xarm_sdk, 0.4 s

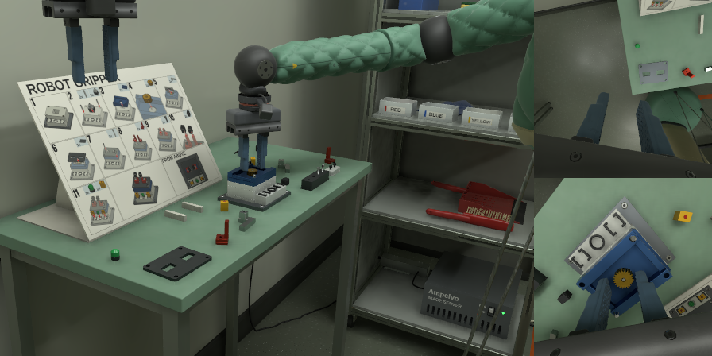R 669 225 876, -1 0 -100, 12 99 0, 30. L 495 629 1114, 0 -1 -100, 1 -100 1, 34. Base. Camera -243 906 1224, 74 -59 -32, -61 -79 4
right.set_servo_cartesian([668.8, 225.3, 876.2, -179.7, -0.3, 173.1])
right.set_gripper_position(235)
left.set_servo_cartesian([494.9, 629.4, 1114.4, 179.6, -0.2, 0.4])
left.set_gripper_position(263)
base.move(0.0, 0.0, 0.0)

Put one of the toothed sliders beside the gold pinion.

right.set_servo_cartesian([691.8, 187.3, 927.8, -179.8, -0.4, 166.9])
left.set_servo_cartesian([512.0, 549.1, 1122.9, 179.9, -0.1, 3.8])
base.move(0.0, -0.1, 0.0)
